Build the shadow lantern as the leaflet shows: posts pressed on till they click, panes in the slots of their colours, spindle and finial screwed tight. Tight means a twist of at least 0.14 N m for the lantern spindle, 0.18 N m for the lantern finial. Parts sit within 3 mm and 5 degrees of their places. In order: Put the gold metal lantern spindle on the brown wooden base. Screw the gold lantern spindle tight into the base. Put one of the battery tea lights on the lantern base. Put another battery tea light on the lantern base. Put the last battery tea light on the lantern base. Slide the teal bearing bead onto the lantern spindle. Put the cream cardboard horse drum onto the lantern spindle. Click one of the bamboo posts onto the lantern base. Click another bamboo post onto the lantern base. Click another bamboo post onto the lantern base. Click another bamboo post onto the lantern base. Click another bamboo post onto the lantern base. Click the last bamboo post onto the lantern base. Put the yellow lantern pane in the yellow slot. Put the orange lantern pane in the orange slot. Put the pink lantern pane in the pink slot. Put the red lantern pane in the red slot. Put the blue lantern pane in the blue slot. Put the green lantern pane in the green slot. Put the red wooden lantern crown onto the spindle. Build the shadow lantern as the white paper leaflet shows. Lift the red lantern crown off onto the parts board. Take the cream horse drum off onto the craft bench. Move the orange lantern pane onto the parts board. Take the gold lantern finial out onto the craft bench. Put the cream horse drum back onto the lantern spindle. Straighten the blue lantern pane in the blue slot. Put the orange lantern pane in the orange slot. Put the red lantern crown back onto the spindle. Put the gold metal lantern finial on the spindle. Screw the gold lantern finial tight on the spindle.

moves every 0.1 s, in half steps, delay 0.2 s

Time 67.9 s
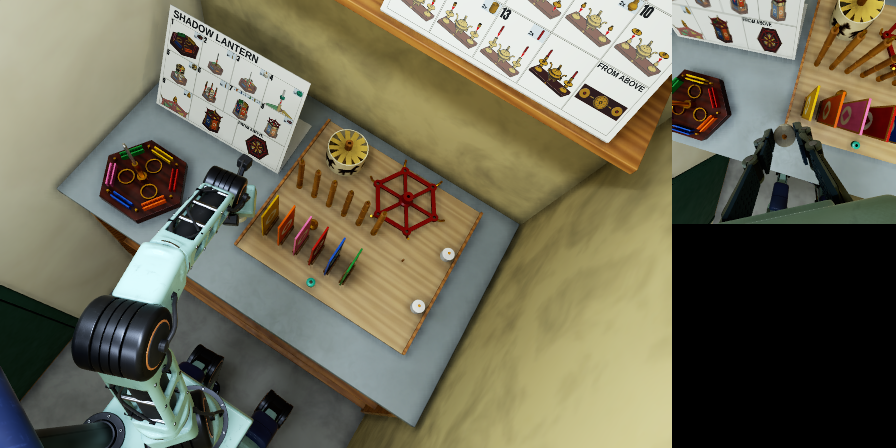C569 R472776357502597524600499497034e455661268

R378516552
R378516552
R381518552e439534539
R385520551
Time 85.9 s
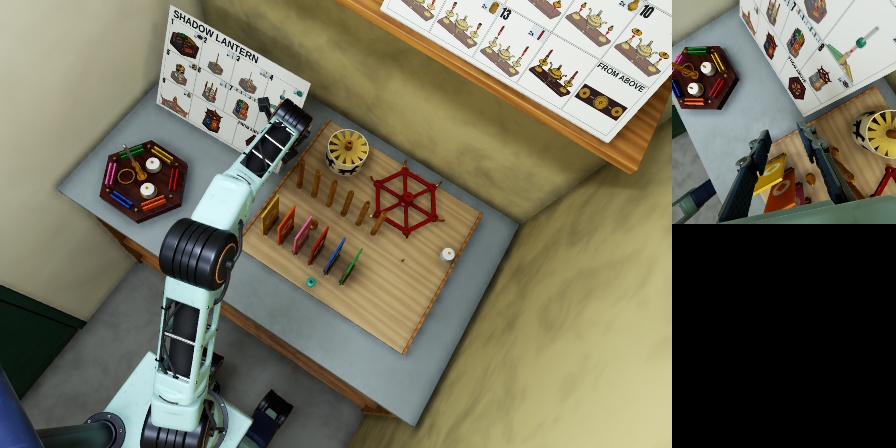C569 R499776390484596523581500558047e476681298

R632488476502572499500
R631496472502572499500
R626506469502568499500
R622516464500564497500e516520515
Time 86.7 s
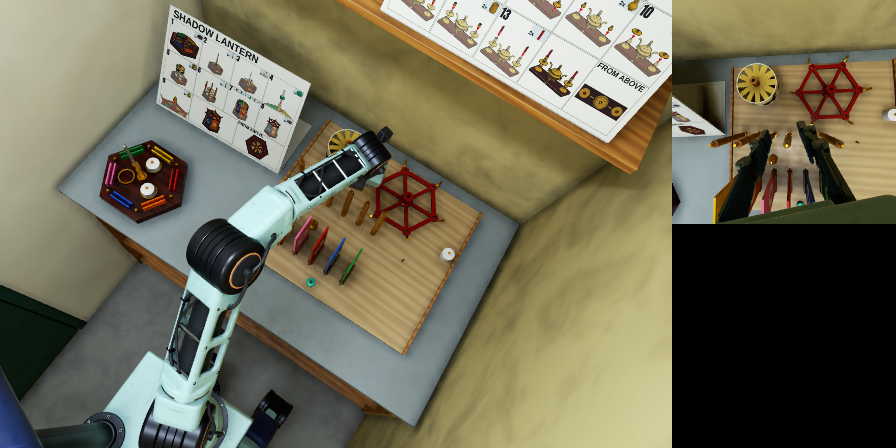C569 R556776376512596527590500457047e486687301

R618546444500562497500
R621548441502562496500
R619546442502562496500
R616546442500560497500
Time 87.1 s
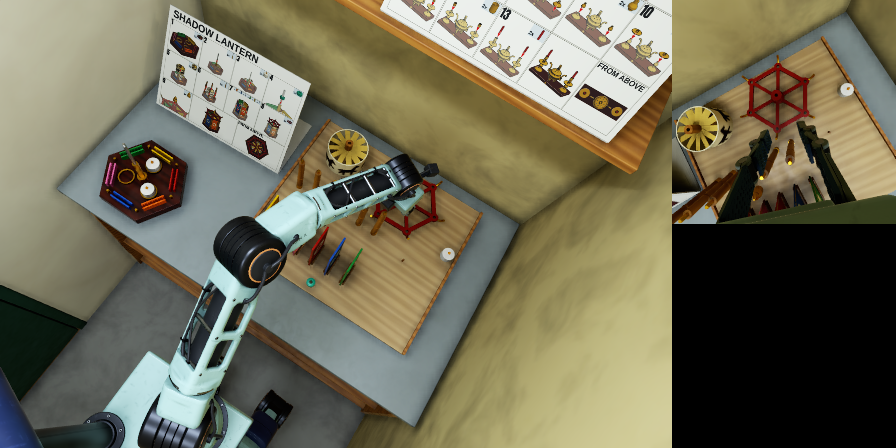C569 R583786364524595518561500420047e496699306

R613546445500558497500
R605544450500556497500
R597546454500552497500
R568550468500534497500
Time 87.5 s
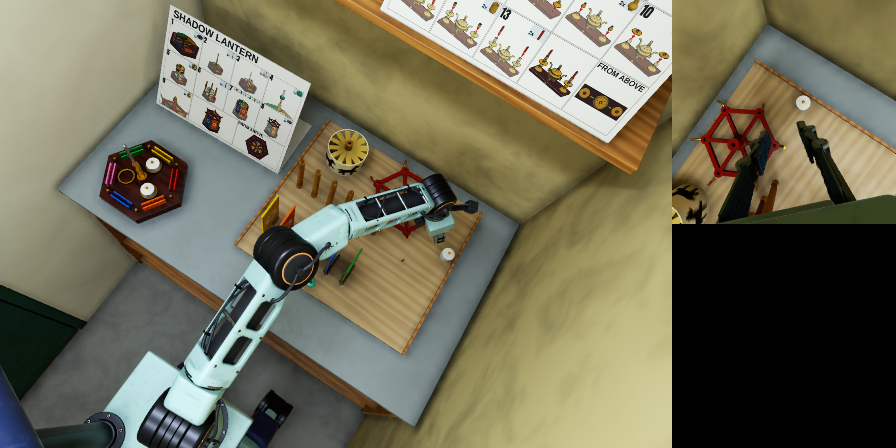C569 R608796352531595506519500402047e513718306

R531552487500514497500
R510532499502506496500
R503512500
R500500500
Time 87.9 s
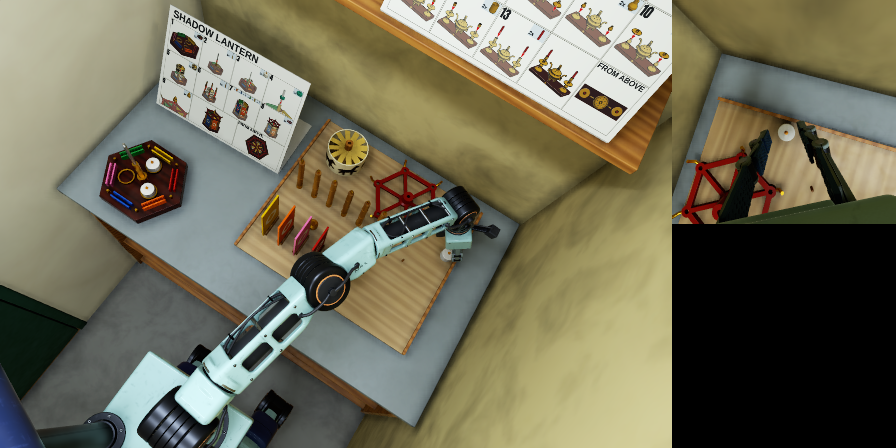C569 R620807346532595498497499400047e523732302

hold
hold
hold
hold
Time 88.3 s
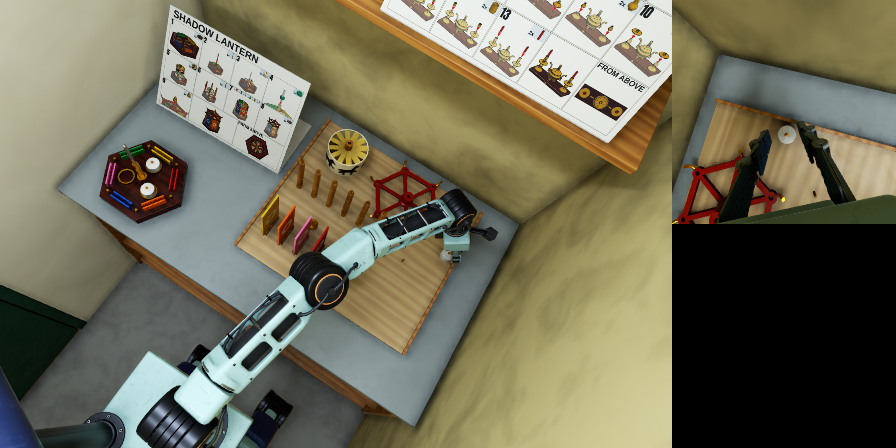C569 R620807346533594499497500400047e522731302

R500518500
R499538498
R499546498
R500540500
R500526500
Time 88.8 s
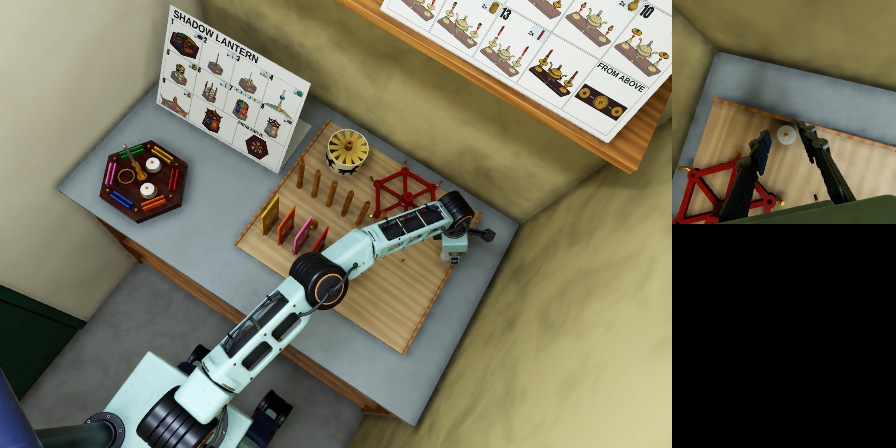C569 R620812346533594499497500400047e522734303

hold
hold
R500500500501500502460
R500500500501500502460
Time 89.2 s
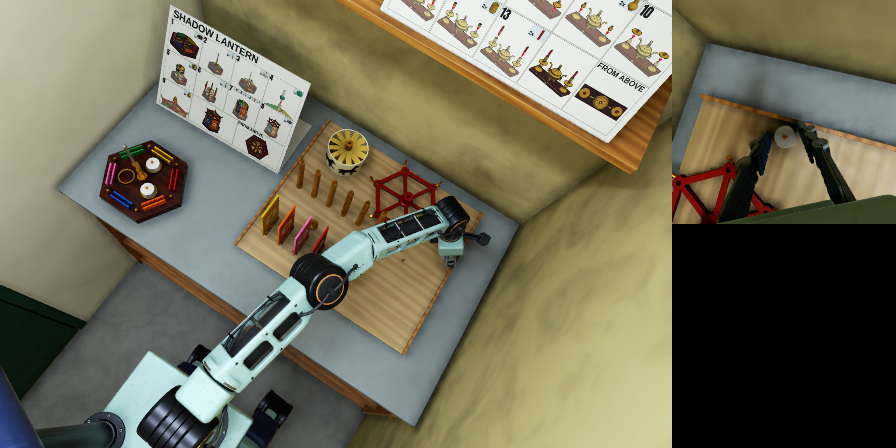C569 R620817346533594499497500400047e523736303

R500500500500500500460
R498500501500500500460
R500500500500500500490
R500500500500500500490
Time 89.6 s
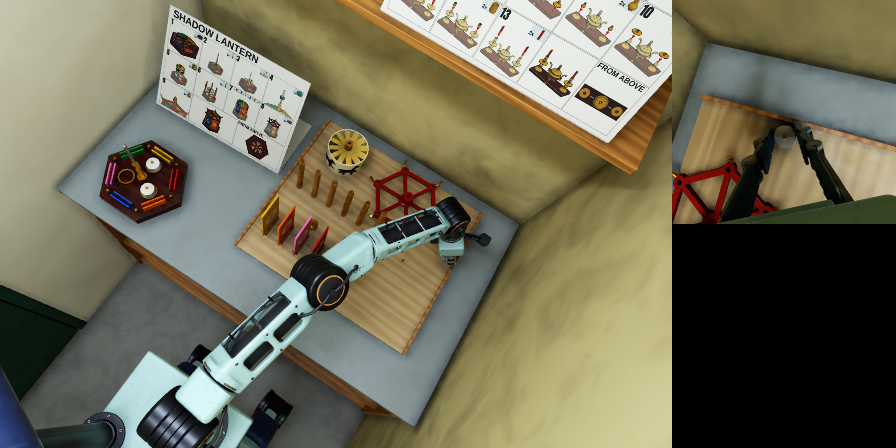C569 R620817346532595499497500400035e523736303

R500500500500500500490
hold
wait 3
R497466500e490484506
R487434500
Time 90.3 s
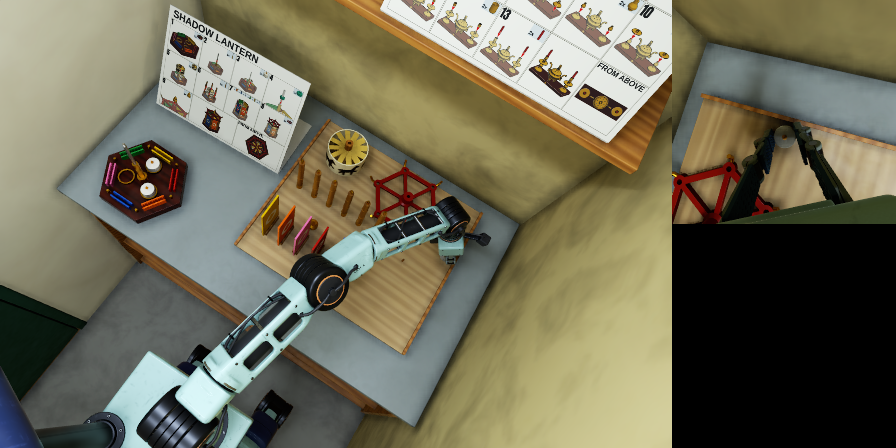C569 R620817346532595499497500400034e523736303

R454422502
R423428500
R399430499497498500500
R389428500
